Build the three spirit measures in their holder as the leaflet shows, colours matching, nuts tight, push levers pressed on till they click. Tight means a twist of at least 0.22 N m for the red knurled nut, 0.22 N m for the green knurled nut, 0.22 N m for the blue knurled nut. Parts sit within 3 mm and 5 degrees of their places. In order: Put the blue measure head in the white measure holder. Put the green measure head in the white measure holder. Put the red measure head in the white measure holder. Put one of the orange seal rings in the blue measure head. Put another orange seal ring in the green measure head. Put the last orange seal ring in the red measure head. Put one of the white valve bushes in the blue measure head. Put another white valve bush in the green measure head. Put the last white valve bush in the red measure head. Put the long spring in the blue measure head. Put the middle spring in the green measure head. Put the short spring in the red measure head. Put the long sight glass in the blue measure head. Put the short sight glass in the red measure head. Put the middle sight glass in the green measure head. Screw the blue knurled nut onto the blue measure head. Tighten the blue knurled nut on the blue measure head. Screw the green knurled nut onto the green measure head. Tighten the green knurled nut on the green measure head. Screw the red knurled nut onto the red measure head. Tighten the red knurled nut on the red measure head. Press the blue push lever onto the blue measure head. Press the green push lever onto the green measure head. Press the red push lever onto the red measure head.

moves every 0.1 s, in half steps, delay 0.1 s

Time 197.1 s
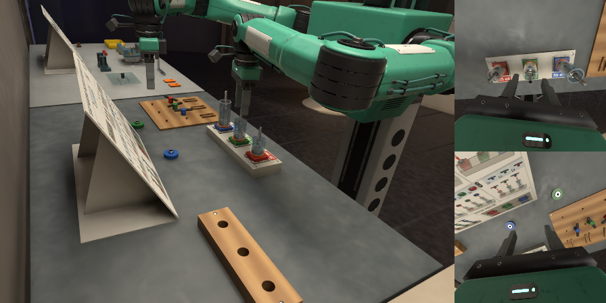C529 R449571470500600500477500597061e472520560 L514580462500600500478500597049e549531377

R503500498 L491420442
R510510489 L481456409
R517526478 L471484385
R529552462 L467500371
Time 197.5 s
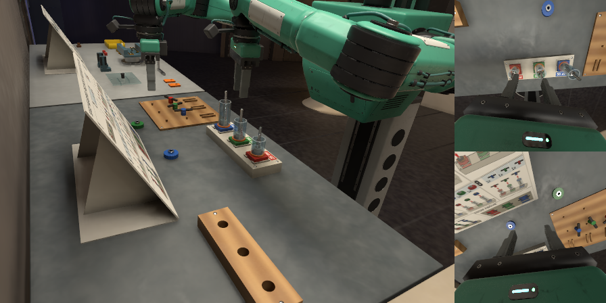C529 R450572469500600500477500597061e472520559 L510566448500600500478500597049e555524370

R539574449 L468506372
R547586442 L468508372
R551590442 L469508369
R547582446 L471510373
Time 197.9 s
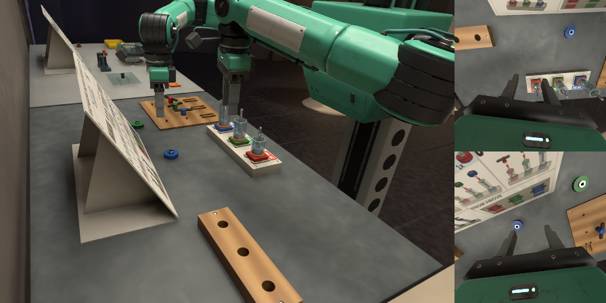C529 R458589458500600501477499597061e471527551 L503568420500600501478499597049e568527358

R541572455 L470512371e543506470
R528550469 L471510377
R519530484 L475504387
R510512494 L483502420
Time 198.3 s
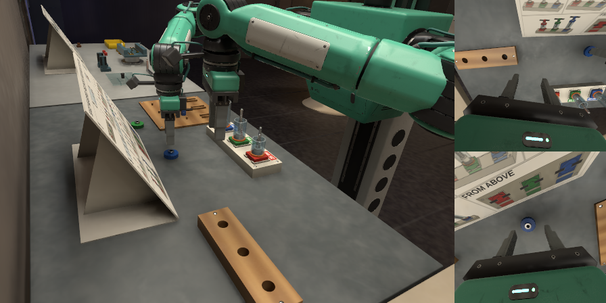C529 R465603449500600501477500597061e470534542 L497570393500600501478499597049e578529351

R504502500 L489500451
L495500480
hold
hold
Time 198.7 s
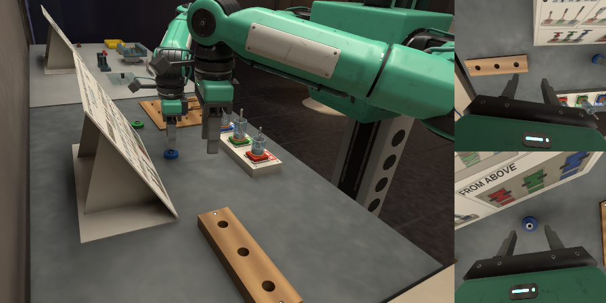C529 R466604449500600500477500597061e470535541 L494571383500600500478500597049e580529349

hold
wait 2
L500498504
hold
hold
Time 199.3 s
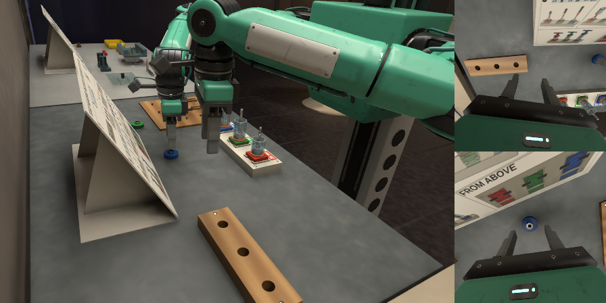C529 R466604449500600500477500597061e470535541 L494571384500600500478500597049e580529349

hold
R502512499e499504494
R502526496e501510486
R502538499 L501498502
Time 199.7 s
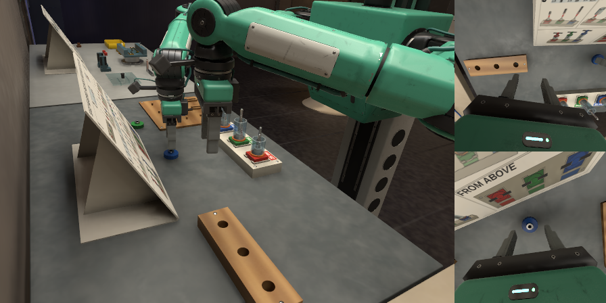C529 R466605448500600500477500597061e470535541 L494571384500600500478500597049e580529349

R501542502
R502536503
R501526502
R501514502
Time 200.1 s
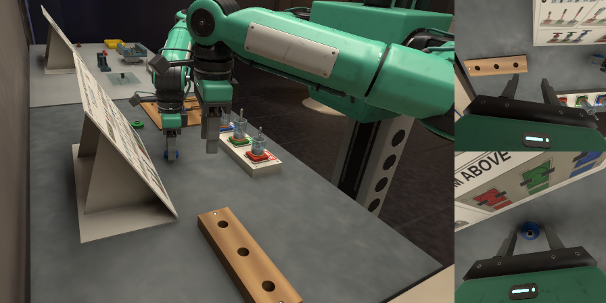C529 R466614448500600500477500597061e470539539 L494571384500600500478500597049e580529349

hold
hold
R503498501500500500487
hold
hold
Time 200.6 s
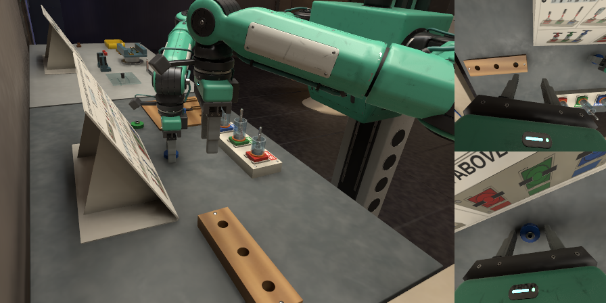C529 R466615448500600500477500597056e470540539 L494571384500600500478500597049e580529349

hold
R501498502498500501460
R501498502498500501460
R501498502500500500490
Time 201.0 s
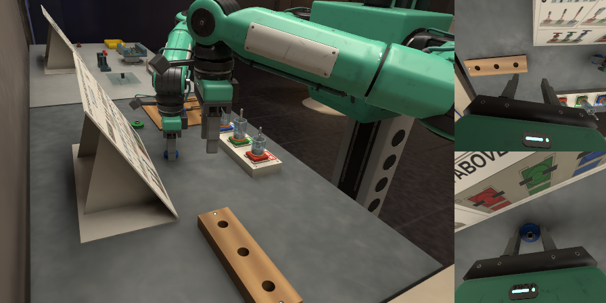C529 R466615448500600500477500597041e470540539 L494571384500600500478500597049e580529349

R501498502500500500490
R501498502500500500490
hold
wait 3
R504480502
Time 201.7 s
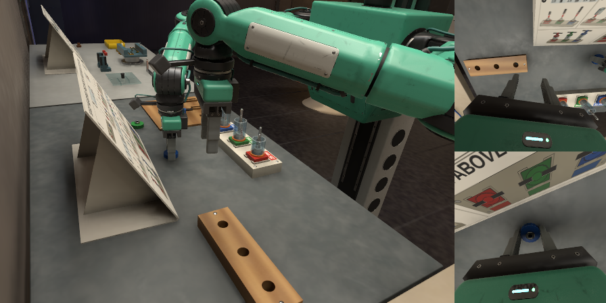C529 R466615448500600500477500597041e470540540 L494571384500600500478500597049e580529349

R506458506
R516428519500494500500
R531406533500484500500
R550400549500466500500
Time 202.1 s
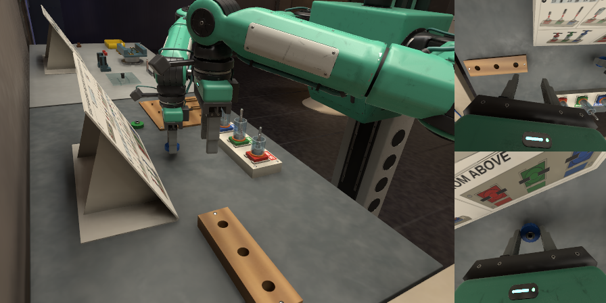C529 R467607450500600500476500597041e470536542 L494571384500600500478500597049e580529349

R566408561502446499500
R574420570502430499500e507458559
R576424573502420499500
R574424574502418499500
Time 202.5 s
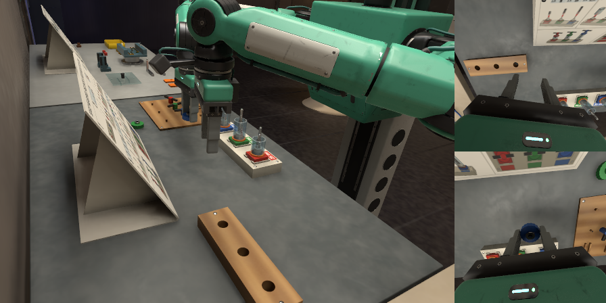C529 R479588462499600499443500582041e471526554 L494571384500600500478500597049e580529349

R572426574502422499500
R569430569502436499500
R561440559502452499500e515472540
R552470548502472499500
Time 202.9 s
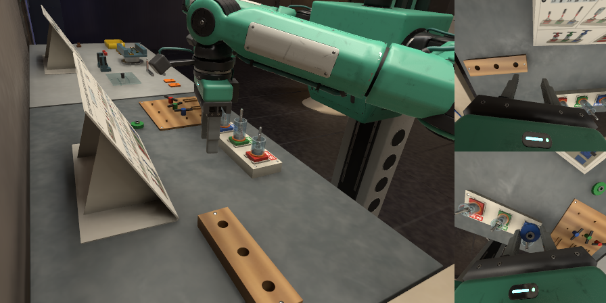C529 R494573477499600499409500541041e474520568 L494570384500600500478500597049e580529350

R540504539502488499500
R523526523
R508528509
R504518502
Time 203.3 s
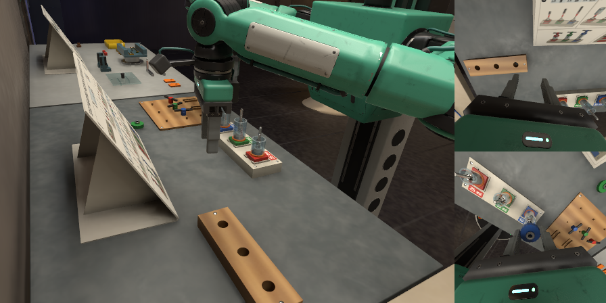C529 R502571485500600500404500529041e475519574 L494571384500600500478500597049e580529350

hold
hold
hold
hold
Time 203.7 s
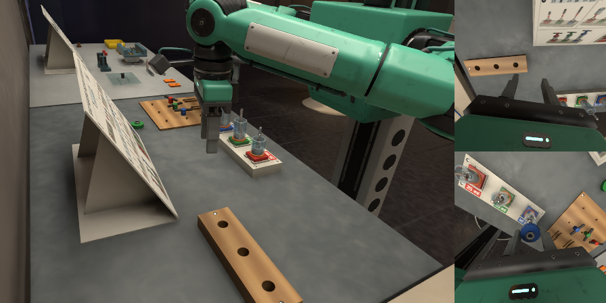C529 R502574485500600500404500529041e475521574 L494571384500600500478500597049e580529350

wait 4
R503500501
R504504500
R504504500
R503502501
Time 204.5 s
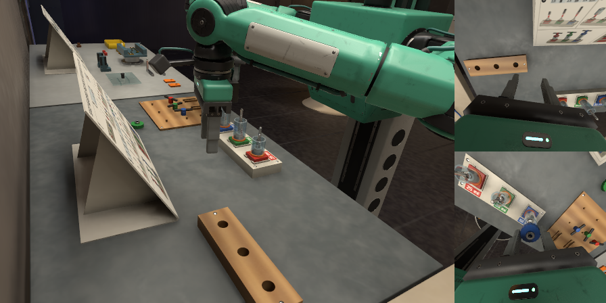C529 R502575485500600500404500529041e475521574 L494571384500600500478500597049e580529350

R501502502
R501504502
R501504502
R503504501
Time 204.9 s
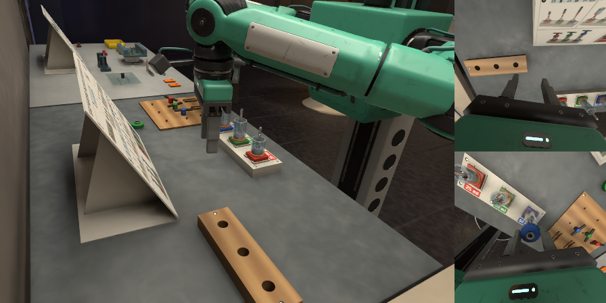C529 R502575485500600500404500529041e475521574 L494571384500600500478500597049e580529350

R503502501
R503502501
R501504502
R503504501
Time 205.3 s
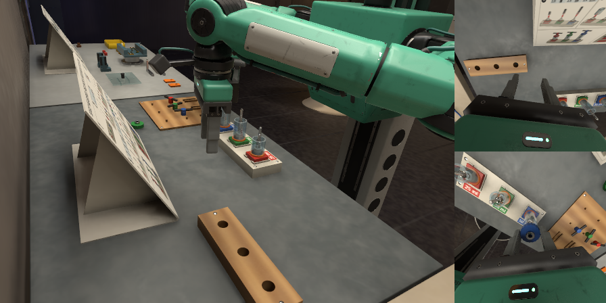C529 R502576485500600500404500529041e475522574 L494571384500600500478500597049e580529350

R503502501
hold
hold
hold
R501514502
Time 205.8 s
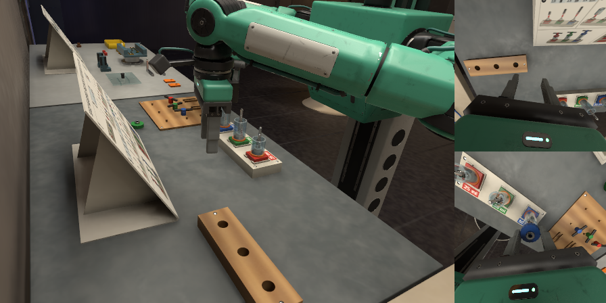C529 R502577485500600500404500529041e475522574 L494571384500600500478500597049e580529350

R501530502
R503532501
R503524501
R503512501
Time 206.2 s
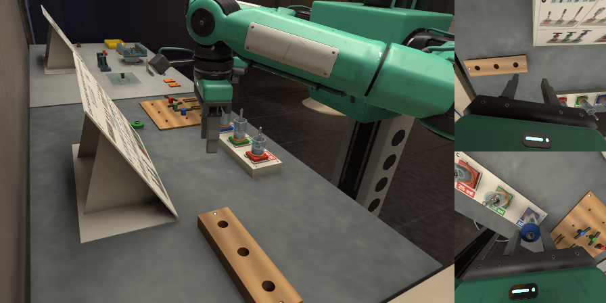C529 R502583485500600500404500529041e474525573 L494571384500600500478500597049e580529350

R503502501500506500500
R503500501500536500500e500492500
R503500501500572500500
R501500502500598500500
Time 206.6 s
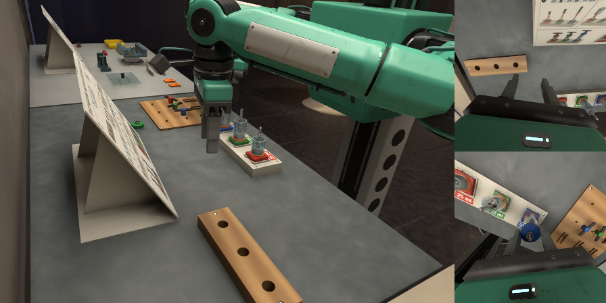C529 R502584485500600500411500545041e474525573 L494571384500600500478500597049e580529350

R501500502500612500500
R501500502500620500500e500494500
R501500502500618500500
R501500502500618500500
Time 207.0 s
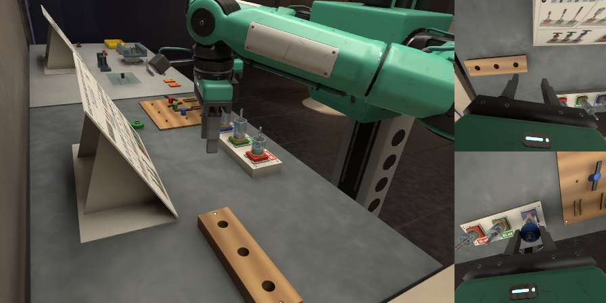C529 R502584485500600500473500596041e474524573 L494570384500600500478500597049e580529350

R501500502500618500500e502490499
R501500502500618500500
R501500502501620502500
R503500501501618502500
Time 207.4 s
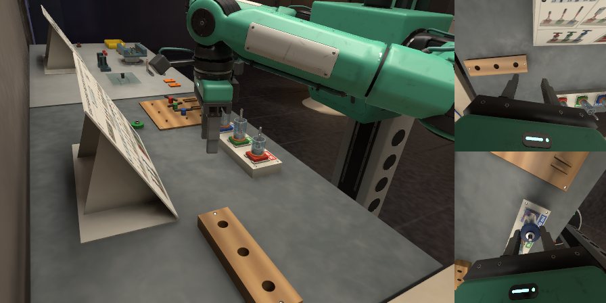C529 R502584485501600500557500582041e475522574 L494571384500600500478500597049e580529350

R503500501500618500500e501490497
R502500503500618500500
R502500503500618500500
R503500501501620502500e499496494
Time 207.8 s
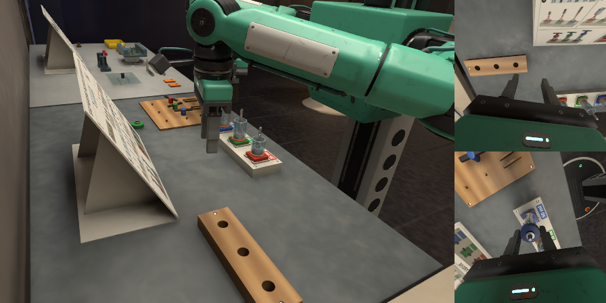C529 R502584485500600500599500510041e475521574 L494571384500600500478500597049e580529350

R501500502501620502500
R501500502500620500500e502488499
R501500502500620500500
R503500501501620502500
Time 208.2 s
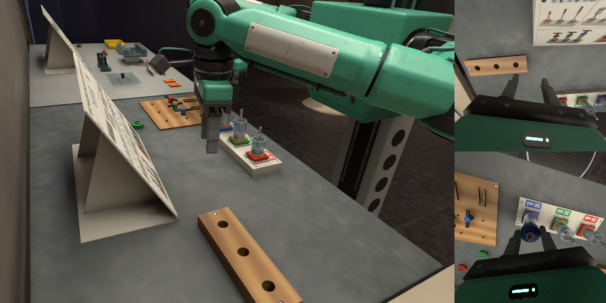C529 R502584485500600499571499430041e475519574 L494571384500600500478500597049e580529350

R503500501501618502500e499492494
R501500502500618500500
R501500502500620500500e501492497
R501500502500620500500
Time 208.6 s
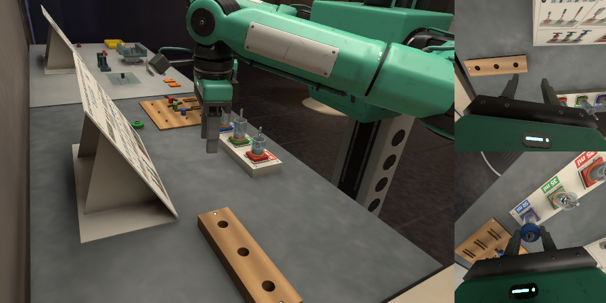C529 R502584485500600499492499400041e475517573 L494571384500600500478500597049e580529350

R503500501500614500500e501490495
R503500501500596500500
R501500502500570500514
R501500502500536500509
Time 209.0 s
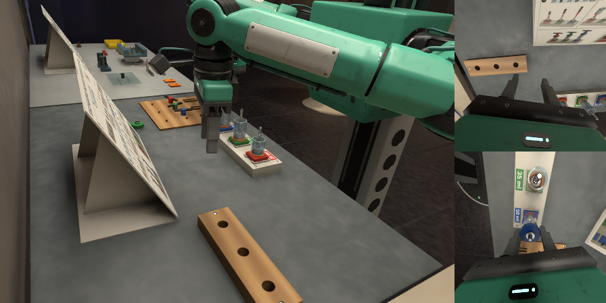C529 R503584485500600500426499433041e476515573 L494571384500600500478500597049e580529350

hold
R503498501500502500500
hold
hold
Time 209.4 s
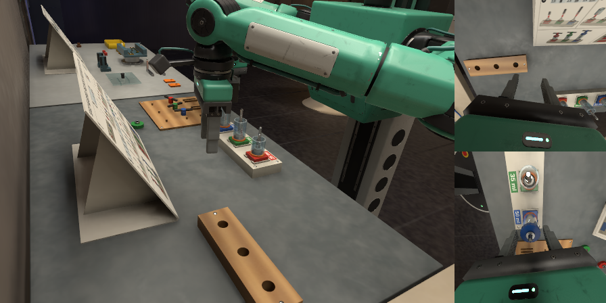C529 R503584485500600500419500441055e476515573 L494571384500600500478500597049e580529350

hold
hold
R502500499500494500500
R500500500500464500500
R501498502500428500500e499506498
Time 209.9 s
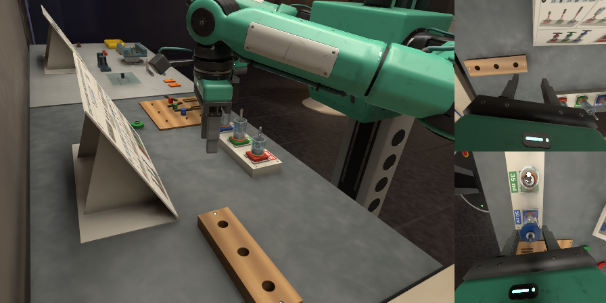C529 R503584485500600500420500440050e476515573 L494571384500600500478500597049e580529350

R502498503500402500500
R504498502500390500500e499506498
R503500501500384500500
R500498500500380500500
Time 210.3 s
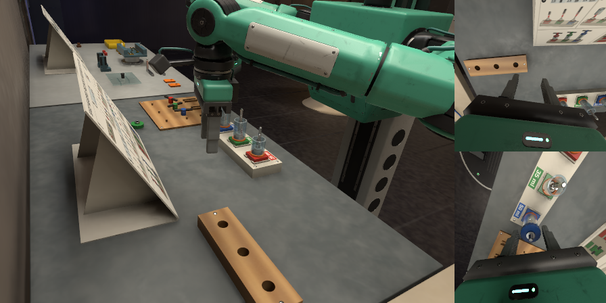C529 R502584485500600500472500404050e476517573 L494571384500600500478500597049e580529350

R501498502500382500500e498508501
R501498502500382500500
R503498501498382501500
R503498501498380501500e499510498
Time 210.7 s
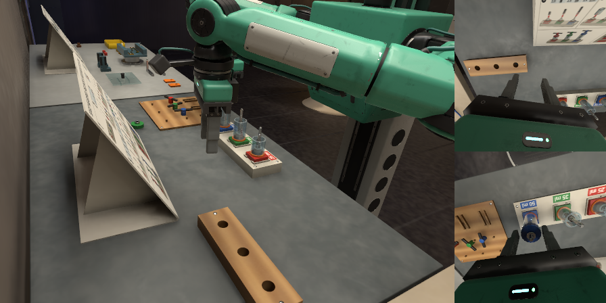C529 R502584485500600500555500417050e475518574 L494571384500600500478500597049e580529350

R503498501500384500500
R501500502500382500500
R500500500500382500500e499506498
R502498499500382500500
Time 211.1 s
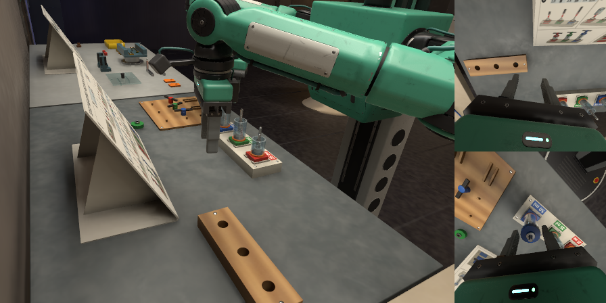C529 R502584485500600500599500490050e475521574 L494571384500600500478500597049e580529350

R502498499500382500500
R503500501500382500500
R501498502498382501500e500506500
R503498501500382500500
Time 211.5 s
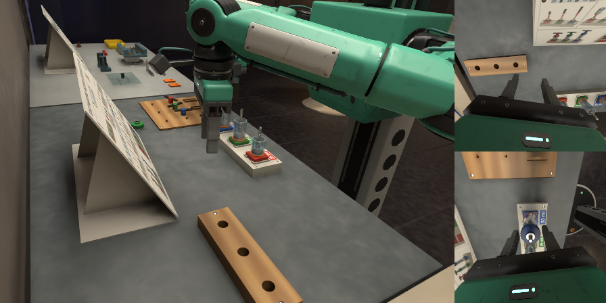C529 R502584485500600500573500569050e475523574 L494571384500600500478500597049e580529350

R503498501500382500500
R502500499500382500500e498510497
R500498500500382500500
R503498501500380500500e499504498
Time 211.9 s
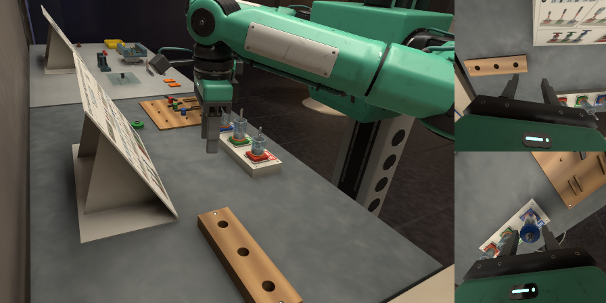C529 R502584485500600500494500600050e475524574 L494571384500600500478500597049e580529350

R504500502500382500500
R503500501500382500500
R503500501500382500500e499504498
R501498502501386502500
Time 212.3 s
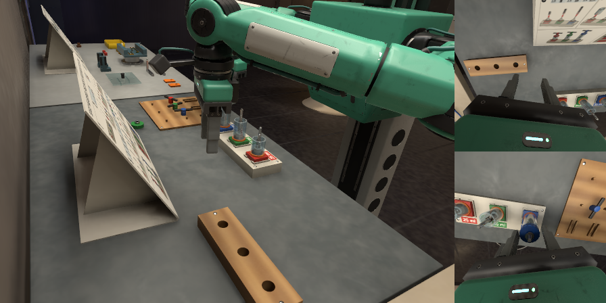C529 R502584485500600500420500560050e474526574 L494571384500600500478500597049e580529350

R503498501501406502500
R503498501500430500500
R501498502500464500500
R501498502500488500460
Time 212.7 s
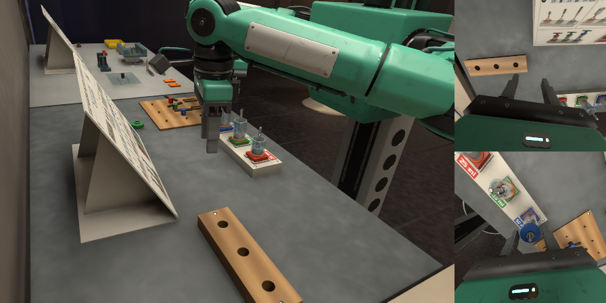C529 R502584485500600500400500495050e474526574 L494571384500600500478500597049e580529350

R502500499500498500460
R502500499500500500460
hold
hold
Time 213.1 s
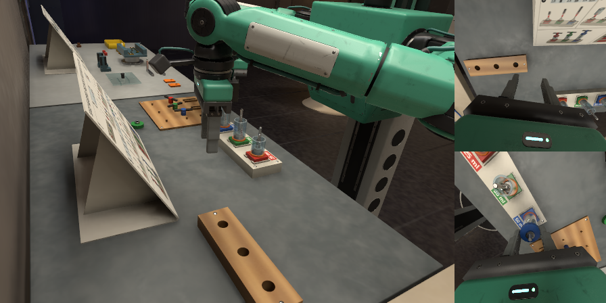C529 R502584485500600500401500489041e474527574 L494570384500600500478500597049e580529350

hold
R503500501500536500500
R503500501500574500500e499494503
R503500501500600500500
R503498501500612500500
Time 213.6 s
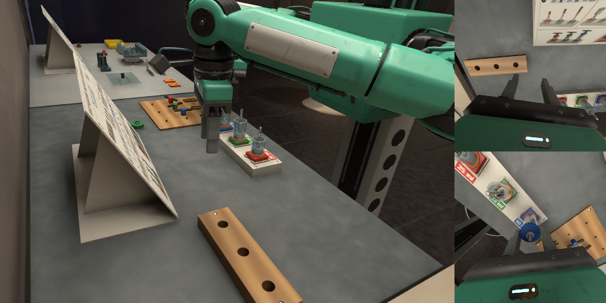C529 R502584485500600500401500515041e474526574 L494571384500600500478500597049e580529350

R502498499500618500500e499496498
R502498499500618500500
R500498500498618501500e502492499
R500498500498618501500
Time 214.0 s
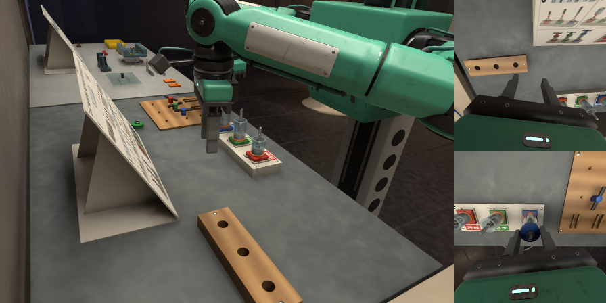C529 R503584485501600501446500584041e474525573 L494571384500600500478500597049e580529350

R501500502498618501500
R503500501500616500500e501492497
R503500501500618500500
R500500500501618502500
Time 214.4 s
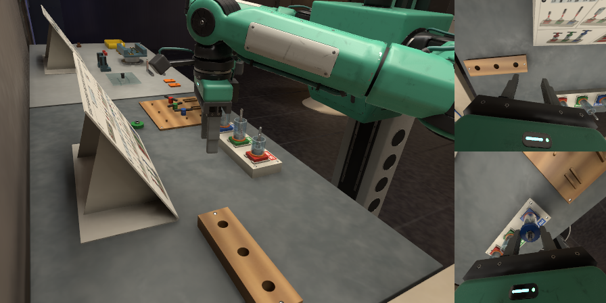C529 R503584485500600500529500596041e475523574 L494571384500600500478500597049e580529350

R500500500500618500500e501492497
R501500502500620500500
R501500502500620500500
R501500502501618502500e500494496
